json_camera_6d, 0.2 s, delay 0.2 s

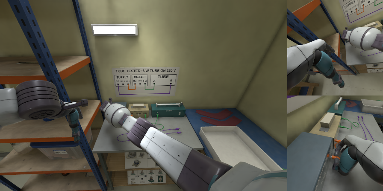R -204 213 1030, -15 55 82, 98 16 8, 0, tips 22 45 132, 30 71 136, 9 56 79. L -305 144 498, 0 86 52, 42 47 -78, 119, tips 21 14 152, 30 -130 154, 6 -130 154. Base. Head -25 31. Camera 743, 0 -86 -51
{"right": {"position": [-0.204, 0.213, 1.030], "rotation": [0.090, -0.820, 0.566, 0.984, 0.162, 0.077], "gripper": 0.000, "thumb": [0.022, 0.045, 0.132], "index": [0.030, 0.071, 0.136], "middle": [0.009, 0.056, 0.079]}, "left": {"position": [-0.305, 0.144, 0.498], "rotation": [0.909, -0.214, 0.357, 0.416, 0.469, -0.779], "gripper": 0.119, "thumb": [0.021, 0.014, 0.152], "index": [0.030, -0.130, 0.154], "middle": [0.006, -0.130, 0.154]}, "base": [0.000, 0.000, 0.000], "head": [-0.429, 0.541]}

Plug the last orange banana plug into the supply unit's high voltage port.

{"right": {"position": [-0.206, 0.208, 1.039], "rotation": [0.086, -0.819, 0.567, 0.984, 0.160, 0.082], "gripper": 0.000, "thumb": [0.029, 0.058, 0.126], "index": [0.030, 0.055, 0.127], "middle": [0.009, 0.056, 0.079]}, "left": {"position": [-0.305, 0.144, 0.500], "rotation": [0.909, -0.214, 0.357, 0.416, 0.467, -0.780], "gripper": 0.119, "thumb": [0.021, 0.014, 0.152], "index": [0.030, -0.130, 0.154], "middle": [0.006, -0.130, 0.154]}, "base": [0.000, 0.000, 0.000], "head": [-0.429, 0.541]}
